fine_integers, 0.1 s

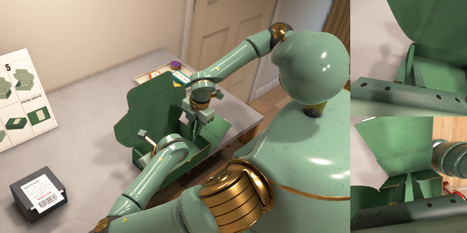R 435 -97 75, 0 0 -100, -100 -4 0, 18. L 452 120 46, 60 0 -80, 3 -100 3, 16. Base. Camera -131 626 954, 50 -55 -67, -68 -73 8
43490,-9739,7472,-22653,21719,41,1803,45191,12012,4609,29684,606,9812,1583,0,0,0

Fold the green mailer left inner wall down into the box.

43495,-9785,6701,-22690,21736,92,2040,45290,12190,4275,29942,494,9702,826,18,-7,-2
